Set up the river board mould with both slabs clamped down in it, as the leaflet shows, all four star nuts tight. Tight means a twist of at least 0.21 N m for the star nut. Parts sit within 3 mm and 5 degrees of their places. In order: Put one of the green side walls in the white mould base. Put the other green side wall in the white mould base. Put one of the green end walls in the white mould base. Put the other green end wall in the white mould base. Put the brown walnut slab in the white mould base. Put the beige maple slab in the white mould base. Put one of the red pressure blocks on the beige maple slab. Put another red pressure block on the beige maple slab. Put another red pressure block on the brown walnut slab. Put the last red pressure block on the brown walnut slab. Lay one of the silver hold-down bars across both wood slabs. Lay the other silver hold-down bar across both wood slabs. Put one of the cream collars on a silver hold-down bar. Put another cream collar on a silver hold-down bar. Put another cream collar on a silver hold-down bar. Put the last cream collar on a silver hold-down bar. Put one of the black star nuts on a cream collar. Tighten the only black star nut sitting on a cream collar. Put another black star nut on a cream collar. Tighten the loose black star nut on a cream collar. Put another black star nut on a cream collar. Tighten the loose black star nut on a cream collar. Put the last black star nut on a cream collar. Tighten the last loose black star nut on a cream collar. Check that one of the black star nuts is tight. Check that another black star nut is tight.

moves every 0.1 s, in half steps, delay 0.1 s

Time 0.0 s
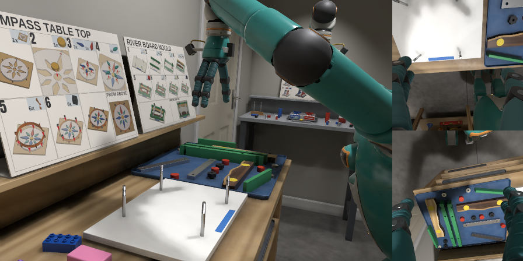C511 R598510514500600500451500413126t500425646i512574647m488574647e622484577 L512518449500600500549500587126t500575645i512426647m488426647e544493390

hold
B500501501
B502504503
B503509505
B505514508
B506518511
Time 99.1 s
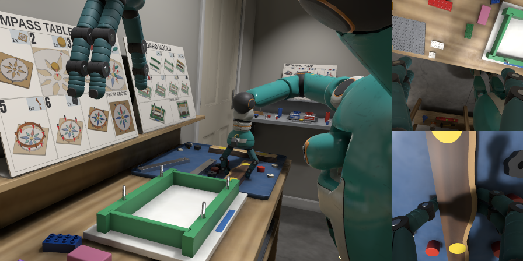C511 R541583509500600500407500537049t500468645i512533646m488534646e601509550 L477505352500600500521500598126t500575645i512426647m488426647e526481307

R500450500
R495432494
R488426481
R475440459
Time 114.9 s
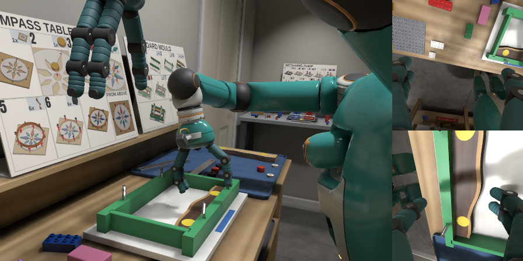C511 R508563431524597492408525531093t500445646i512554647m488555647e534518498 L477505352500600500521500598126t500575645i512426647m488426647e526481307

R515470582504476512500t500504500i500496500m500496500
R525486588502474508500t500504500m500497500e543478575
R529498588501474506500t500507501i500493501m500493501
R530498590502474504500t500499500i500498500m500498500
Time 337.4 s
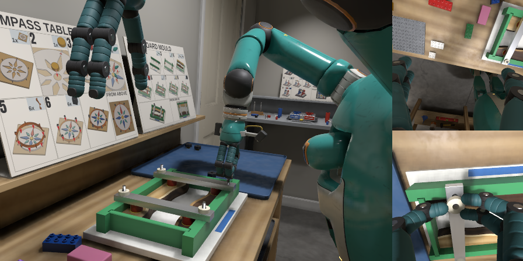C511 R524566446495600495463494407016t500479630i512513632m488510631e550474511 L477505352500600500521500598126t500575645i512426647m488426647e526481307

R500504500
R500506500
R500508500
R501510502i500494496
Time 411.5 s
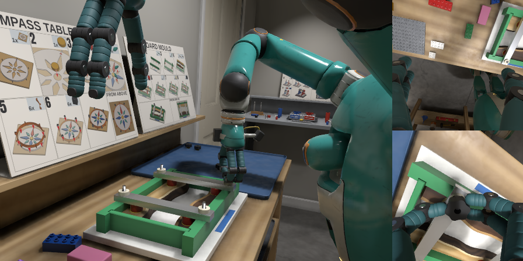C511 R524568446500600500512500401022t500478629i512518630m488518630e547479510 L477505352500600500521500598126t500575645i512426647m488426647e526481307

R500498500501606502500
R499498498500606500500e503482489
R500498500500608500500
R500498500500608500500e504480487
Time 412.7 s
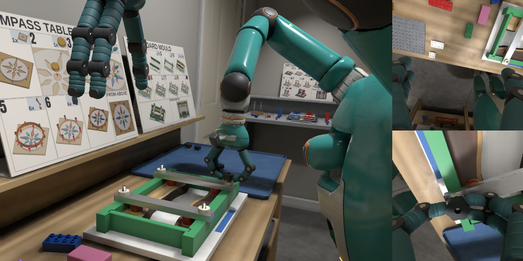C511 R524569446500600501427499569022t500478629i512518630m488517631e550465500 L477505352500600500521500598126t500575645i512426647m488426647e526481307

R500500500500584500500
R500498500498564501500e506484481
R500498500500536500500
hold
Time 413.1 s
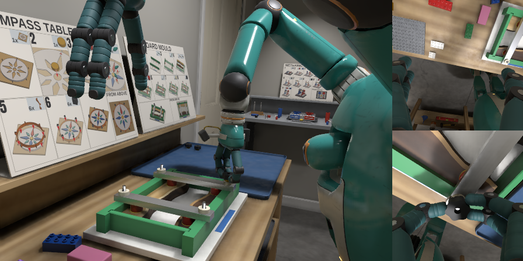C511 R524568446500600501477500597022t500478629i512518630m488517631e551461495 L477505352500600500521500598126t500575645i512426647m488426647e526481307

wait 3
Rt500506497i500495498m500495498
Rt500502499i500498499m500498499
Rt500499500i500501500m500501500
Rt500498500i500502500m500502500
Rt500497500i500503500m500503500
Rt500496500i500504500m500504500
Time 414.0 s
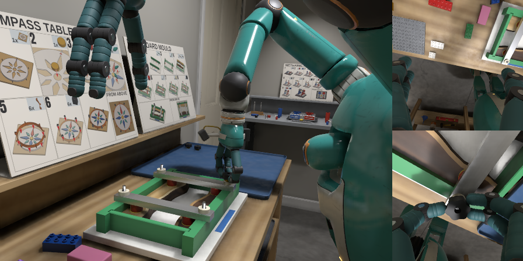C511 R524568446500600501478499598026t500476630i512520631m488519631e551460494 L477505352500600500521500598126t500575645i512426647m488426647e526481307

Rt500493500i500508500m500509500
Rt500496500m500507500
hold
Ri500502500
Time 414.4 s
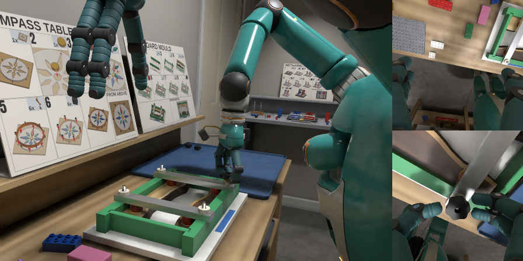C511 R524568446500600501478499598039t500471630i512527631m488527631e551460494 L477505352500600500521500598126t500575645i512426647m488426647e526481307

hold
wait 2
R500502500500492500500
R500502500500482500500
R500500500500466500500
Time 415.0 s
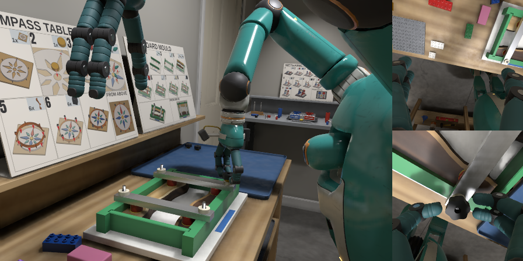C511 R524568446500600501476499597040t500471630i512528631m488528631e551460495 L477505352500600500521500598126t500575645i512426647m488426647e526481307

R500500500500446500500
R500500500500424500500
R500500500500404500500e495520521
R500500500500396500500
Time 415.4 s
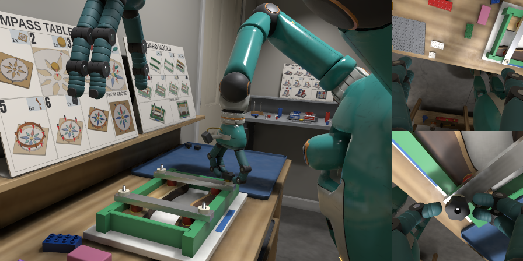C511 R524569446500600501440499580040t500471630i512528631m488528631e550464498 L477505352500600500521500598126t500575645i512426647m488426647e526481307

R500500500499396498500
R500500500499396498500e495522521
R500500500500394500500
R500500500500394500500e497520515
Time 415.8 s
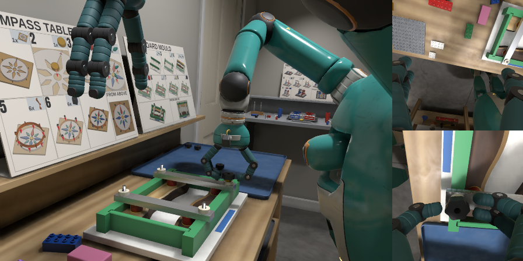C511 R524569446500600501401500513040t500471630i512528631m488528631e549469503 L477505352500600500521500598126t500575645i512426647m488426647e526481307

R500498500500396500500
R500500500500396500500
R503506501501396497500e492522511
R498498501500396500500
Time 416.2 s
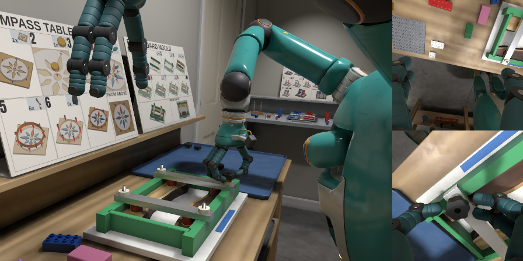C511 R525569446500600500422500437040t500471630i512528631m488528631e548474507 L477505352500600500521500598126t500575645i512426647m488426647e527480307

R500500500500394500500e497516511
R499496498500394500500
R502500499502396499500e496516506
R498500501500396500500
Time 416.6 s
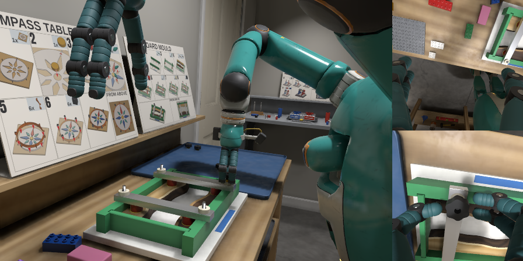C511 R524569446500600500492500400040t500471630i512528631m488528631e547477509 L477505352500600500521500598126t500575645i512426647m488426647e526482307

R499502498499394498500e496514506
R500506500501394497500
R497498499500396500500e498512505
R500496500500396500500
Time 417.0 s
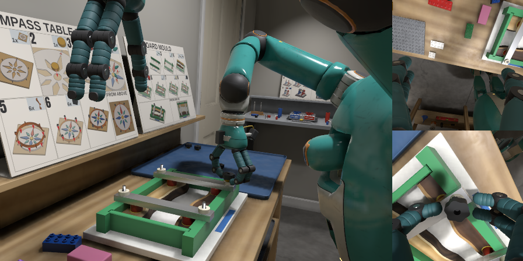C511 R524569446501600500566500425040t500471630i512528631m488528631e546481511 L476506352500600500521500598126t500575645i512426647m488426647e526481307

R503500501500394500500
R501504502500394500500e496514506
R498500501500394500500
R499500498500396500500
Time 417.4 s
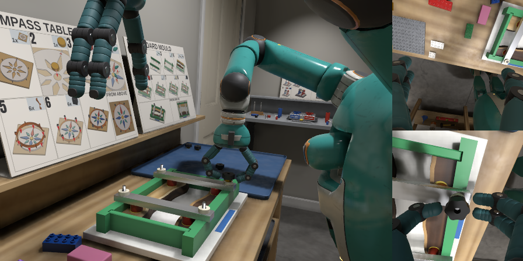C511 R524569446500600500600500496040t500471630i512528631m488528631e546484512 L477505352500600500521500598126t500575645i512426647m488426647e526481307

R499498498500400500500e499508503
R503500501502414499500
R500500500500436500500
R500502500499466498500
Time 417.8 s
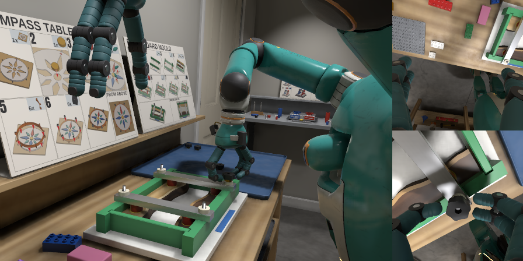C511 R524568446500600501577499564040t500471630i512528631m488528631e546486513 L477505352500600500521500598126t500575645i512426647m488426647e526481307

hold
hold
Rt500505500i500495500m500495500
Rt500506500
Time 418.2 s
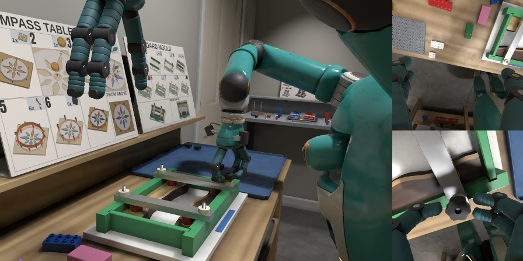C511 R524569446501600501566499575040t500471630i512528631m488528631e545487513 L477505352500600500521500598126t500575645i512426647m488426647e526481307

Ri500495500m500495500
Rt500503500i500495500m500495500
Rt500502500i500495500m500495500
Rt500502500i500495500m500495500
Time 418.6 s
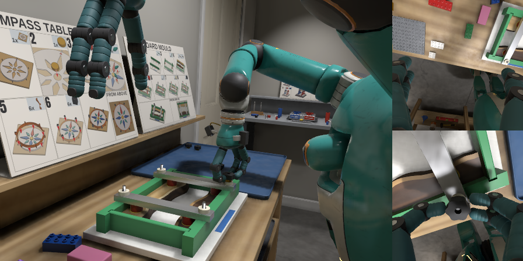C511 R524569446501600501566499575029t500476630i512522631m488522631e545487513 L477505352500600500521500598126t500575645i512426647m488426647e526481307

Rt500497500i500495500m500495500
Rt500501499i500498499m500498499
Rt500506497i500495497m500495497
Rt500512494i500492495m500492495
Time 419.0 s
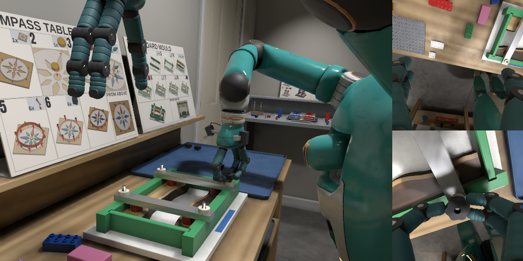C511 R524568446501600501566499575026t500476630i512518631m488519631e546487513 L477505352500600500521500598126t500575645i512426647m488426647e526481307

Rt500512494i500491495m500491495
Rt500513494i500489495m500489495
hold
Ri500490496
hold
R500498500500504500500
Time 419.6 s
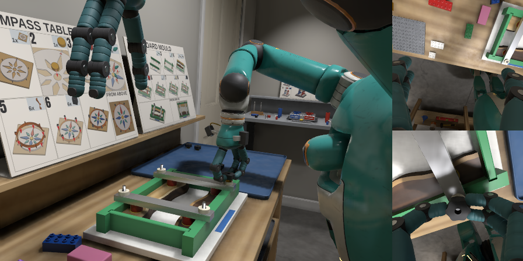C511 R524569446501600501566499575022t500479629i512517630m488518630e545487513 L477505352500600500521500598126t500575645i512426647m488426647e526481307

R500498500501524502500
R500498500501550502500e503488496
R500498500500578500500
R500498500500600500500t500510495i500491496m500490496e502486495
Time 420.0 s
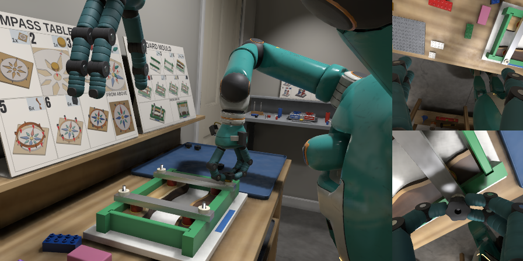C511 R524569446500600501584499554022t500479629i512517630m488518630e546486513 L477505352500600500521500598126t500575645i512426647m488426647e526481307

R500498500498608501500
R502498499498610501500t500511494e504484494
R502500499500610500500t500512494i500490495m500489495
R500500500500610500500
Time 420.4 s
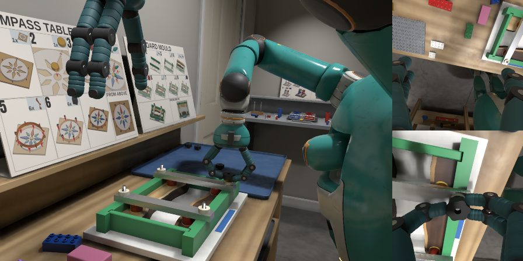C511 R524569446500600500597500475022t500479629i512517630m488518631e546483512 L477505352500600500521500598126t500575645i512426647m488426647e526481307

R500500500500608500500t500510495i500491496m500490496e502484490
R500500500501608502500t500508496i500493497m500492497
R499498498501610502500
R499500498500612500500e502482490
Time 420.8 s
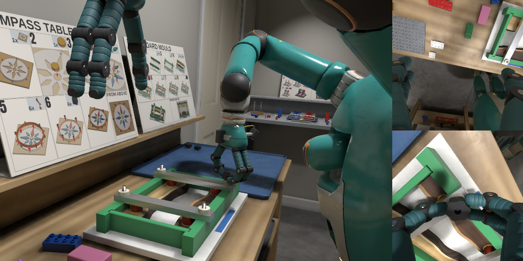C511 R524569446499600500547501412022t500479629i512517630m488518631e547480511 L477505352500600500521500598126t500575645i512426647m488426647e526481307

R500500500500610500500t500509496m500492496
R498500501500604500500t500510495i500492497m500491496
R498500501500578500500t500511494i500492496m500490495e503486492
R500500500500482500500t500512494i500492496m500489495
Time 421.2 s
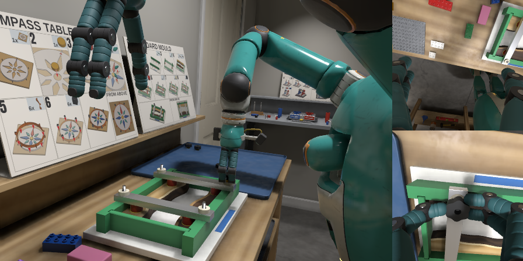C511 R525569446500600500471500404021t500479629i512516630m488518631e547477509 L477505352500600500521500598126t500575645i512426647m488426647e526481307

hold
hold
hold
hold
hold
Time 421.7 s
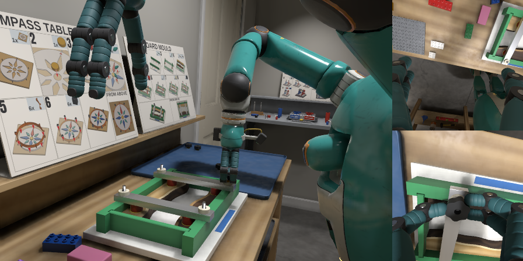C511 R525569446500600500485500401021t500479629i512517630m488517630e547477509 L477505352500600500521500598126t500575645i512426647m488426647e526481307

hold
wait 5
R500500500500504500500
R500500500500508500500
R500500500500508500500
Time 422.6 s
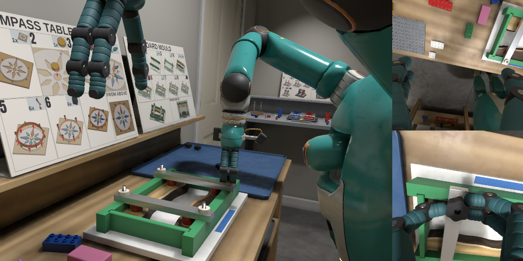C511 R525569446500600500483500402021t500479629i512516630m488517630e547477509 L477505352500600500521500598126t500575645i512426647m488426647e526481307

R500500500500506500500
R500500500500504500500
hold
hold
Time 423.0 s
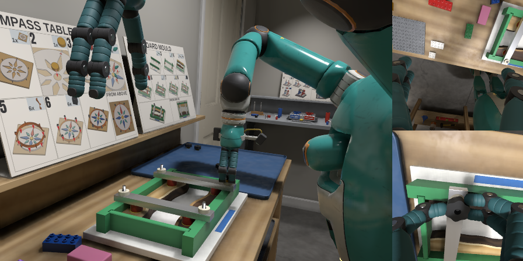C511 R525569446500600500479500402021t500479629i512516630m488517630e547477509 L477505352500600500521500598126t500575645i512426647m488426647e526481307

R500500500500504500500
R500500500500508500500
R500500500500510500500
R500500500500510500500
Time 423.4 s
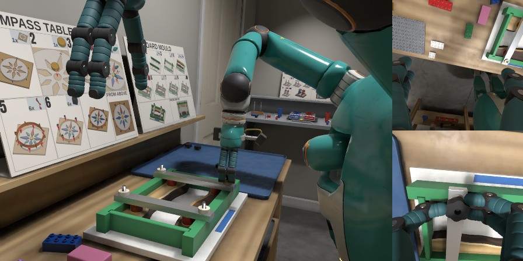C511 R525569446500600500475500403021t500479629i512516630m488517630e547477509 L477505352500600500521500598126t500575645i512426647m488426647e526481307

hold
hold
R500500500500504500500
R500500500500508500500
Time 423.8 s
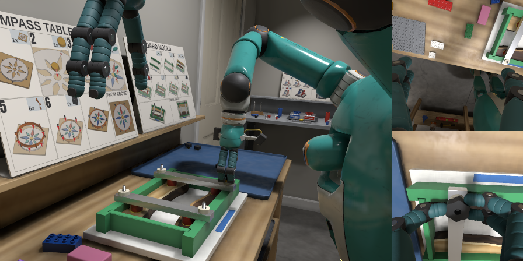C511 R525569446500600500472500404021t500479629i512516630m488517630e547477509 L477505352500600500521500598126t500575645i512426647m488426647e526481307

R500500500500510500500
R500500500500510500500
R500500500500508500500
hold
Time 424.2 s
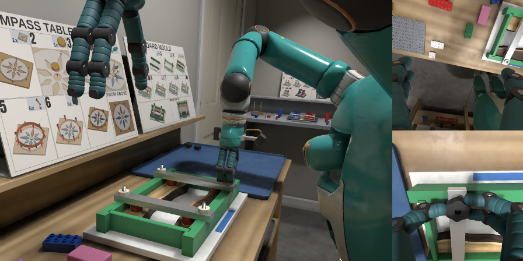C511 R525569446500600500466500406021t500479629i512516630m488518631e547477509 L477505352500600500521500598126t500575645i512426647m488426647e526481307

hold
Rt500506497i500496498m500494497
Rt500501500i500499500m500499500
Rt500498500i500501500m500501500
Rt500497500i500503500m500502500
Rt500496500i500504500m500503500
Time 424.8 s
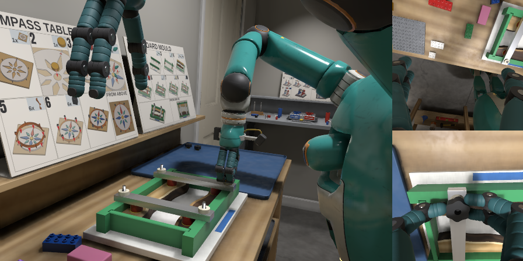C511 R525569446500600500466500406024t500477630i512517630m488519631e547477509 L477505352500600500521500598126t500575645i512426647m488426647e526481307

Rt500493500i500510500m500508500
Ri500510500m500508500
Rt500497500i500507500m500506500
hold
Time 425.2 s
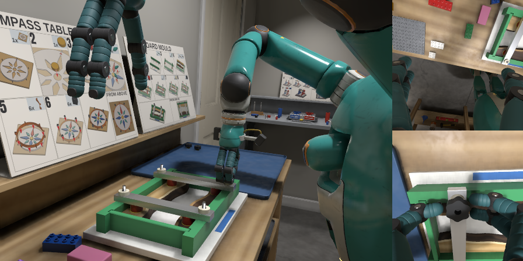C511 R525569446500600500465500406037t500471629i512525630m488525631e547477509 L477505352500600500521500598126t500575645i512426647m488426647e526481307

Rt500501500
hold
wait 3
R500492500
R498482501
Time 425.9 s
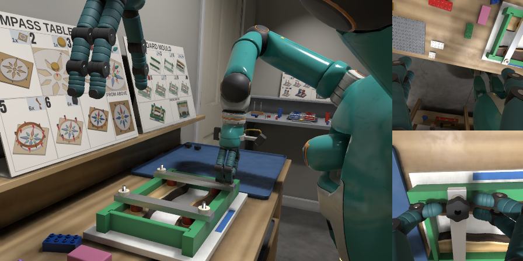C511 R525569446500600500465500406040t500471629i512527630m488528631e547477509 L477505352500600500521500598126t500575645i512426647m488426647e526481307

R498464501
R500452504500496500500e522472507
R500450531500488500500
R500458561500480500500
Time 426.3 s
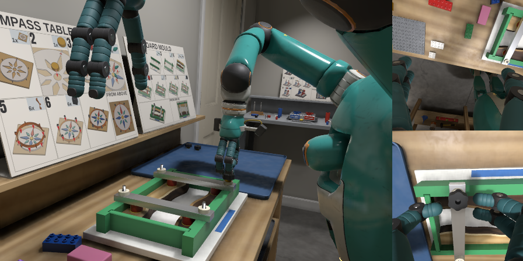C511 R525562446500600500466500406040t500471629i512527630m488528631e550473510 L477505352500600500521500598126t500575645i512426647m488426647e526481307

R502480578499474498500
R502496587499472498500
R502502591500470500500
R503500593503470501500t500499500i500501500e560516557
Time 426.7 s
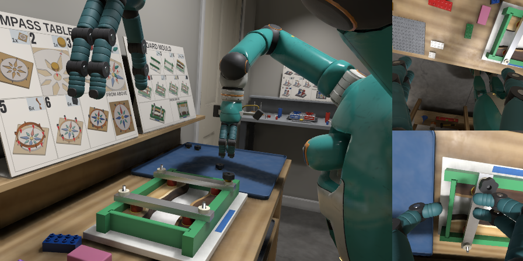C511 R525556462500600499484499401040t500471629i512527630m488528631e561475523 L477505352500600500521500598126t500575645i512426647m488426647e526481307

R504500595502470499500
R504504595502468499500
R504506595500468500500
R501504594500470500500
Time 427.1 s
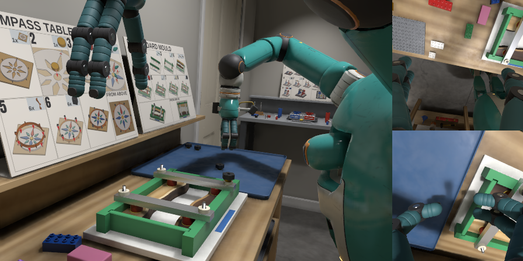C511 R525556483500600500508500400041t500471629i512528630m488528631e576479536 L477505352500600500521500598126t500575645i512426647m488426647e526481307

R498504593502470499500e553512525
R501504594503468501500
R501504594501468502500
R504506595500470500500i500501500m500501499
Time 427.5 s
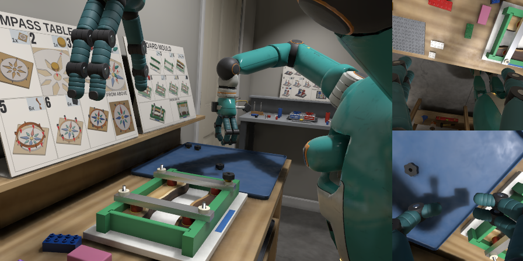C511 R526558504500600500531500405041t500471629i512528630m488528631e588484542 L476506352500600500521500598126t500575645i512426647m488426647e526482307

R505522589502472499500
R503538581502472499500m500501500
R501558564502476499500
R501570546501482502500e497512504
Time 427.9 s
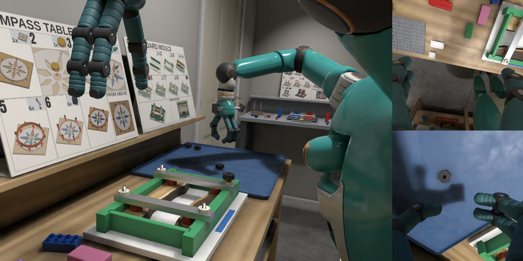C511 R527562524500600499551499414042t500470629i512529630m488529630e596488545 L477505352500600500521500598126t500575645i512426647m488426647e526481307

R500568527501490502500
R498556510
R500544500
R499524498
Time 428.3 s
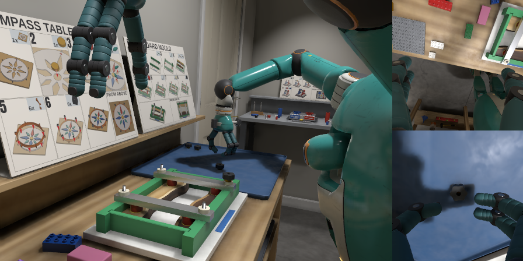C511 R527577531500600500558500419042t500470629i512529630m488529631e594491546 L477505352500600500521500598126t500575645i512426647m488426647e526481307

R502510499
hold
hold
hold
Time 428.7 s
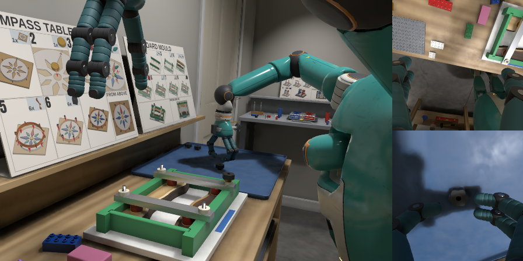C511 R527580531500600500558500419042t500470629i512529630m488529631e593492546 L477505352500600500521500598126t500575645i512426647m488426647e526481307

R500502500
R500506500
R500514500
R500518500
R500518500
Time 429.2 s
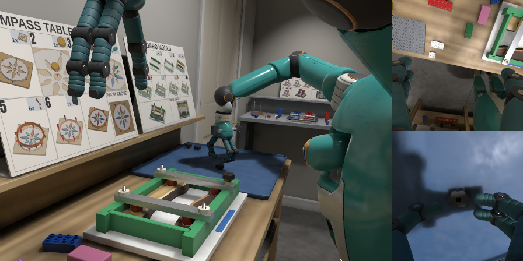C511 R527582531500600500558500419042t500470629i512529630m488529631e593492546 L477505352500600500521500598126t500575645i512426647m488426647e526481307

R500518500
R500520500
R500520500
R500514500
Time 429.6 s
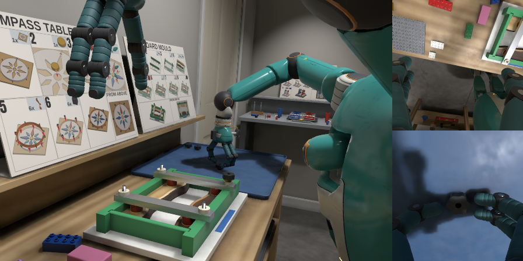C511 R527586531500600500558500419042t500470629i512529630m488529631e591493546 L477505352500600500521500598126t500575645i512426647m488426647e526481307

R500508500
R500504500
hold
hold
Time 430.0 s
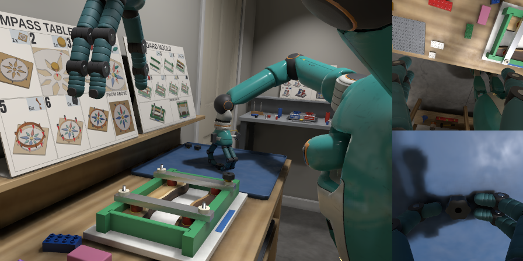C511 R527588531500600500558500419042t500470629i512529630m488529631e591494546 L477505352500600500521500598126t500575645i512426647m488426647e526481307

Rt500505500i500496500m500496500
Ri500495500m500495500
Rt500505500m500495500
Ri500495500m500495500
Rt500502500i500495500m500495500
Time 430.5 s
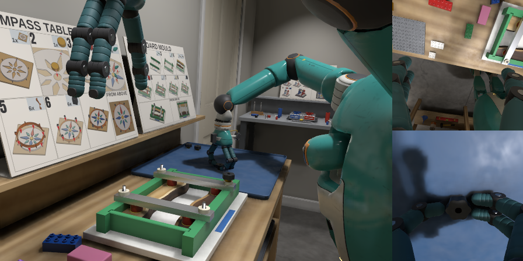C511 R527588531500600500558500419034t500475629i512525630m488525631e591494546 L477505352500600500521500598126t500575645i512426647m488426647e526481307

Ri500495500m500495500
Rt500502500i500495500m500495500
Rt500503500i500495500m500495500
Rt500499500i500495500m500498500
